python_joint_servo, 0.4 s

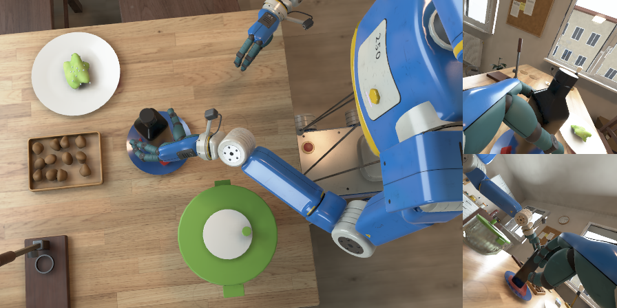R joints -8 67 -55 110 39 37 -5, 346 -176 910, 52 56 -64, 43 48 76, 21, tips 15 28 125, 21 65 125, 4 64 125. L joints 9 13 -39 97 149 39 -56, 587 -19 952, 54 -72 -44, -80 -60 0, 96, tips 15 12 123, 21 -104 125, 4 -106 126. Torso joints 751. Base. Camera 433 320 2160, -2 -21 -98, -99 11 0
right.servo_j([-0.140, 1.173, -0.963, 1.919, 0.680, 0.653, -0.088])
right.gripper.move(0.021)
right.move_thumb(0.015, 0.028, 0.125)
right.move_index(0.021, 0.065, 0.125)
right.move_middle(0.004, 0.064, 0.125)
left.servo_j([0.165, 0.220, -0.673, 1.687, 2.601, 0.673, -0.972])
left.gripper.move(0.096)
left.move_thumb(0.015, 0.012, 0.123)
left.move_index(0.021, -0.104, 0.125)
left.move_middle(0.004, -0.106, 0.126)
torso.move(0.751)
base.move(0.000, 0.000, 0.000)

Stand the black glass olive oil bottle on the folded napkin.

right.servo_j([-0.140, 1.173, -0.963, 1.920, 0.680, 0.652, -0.089])
right.gripper.move(0.022)
right.move_middle(0.004, 0.065, 0.125)
left.servo_j([0.124, 0.266, -0.673, 1.754, 2.617, 0.678, -0.977])
left.gripper.move(0.095)
left.move_thumb(0.015, 0.012, 0.124)
left.move_index(0.021, -0.105, 0.125)
left.move_middle(0.004, -0.107, 0.125)
